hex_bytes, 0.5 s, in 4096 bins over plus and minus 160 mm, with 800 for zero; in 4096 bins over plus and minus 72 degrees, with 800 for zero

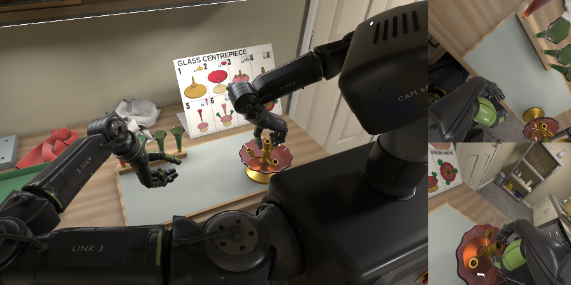R 163 563 682, 0 100 0, 92 0 40, 32, tips 15 23 124, 23 70 125, 6 70 125, -10 40 66, -22 39 59. L -109 545 556, 83 41 38, 37 -91 17, 22, tips 15 -28 124, 24 -65 125, 6 -66 125, -10 -41 66, -21 -39 59. Base. Camera 700, 0 63 77, 100 0 0

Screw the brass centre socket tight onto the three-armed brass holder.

8027FC8058067F8163AA6800800800800800800800800800800800800800800800800800800800800800C49800800800800800800800800800800800800800800800800800800
